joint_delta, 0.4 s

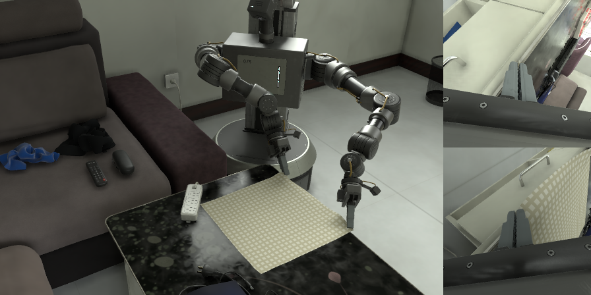R joints 106 -15 -116 92 -45 -29 -109, 551 184 8, 59 41 -69, 57 39 72, 2. L joints 86 47 -98 73 -28 -25 20, 791 429 8, 82 7 -57, 57 5 82, 2. Torso joints 212. Camera 2007 321 1026, -82 -22 -53, -26 97 0

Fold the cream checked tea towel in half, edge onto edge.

R509522545560460471617498 L548526466575463469502498
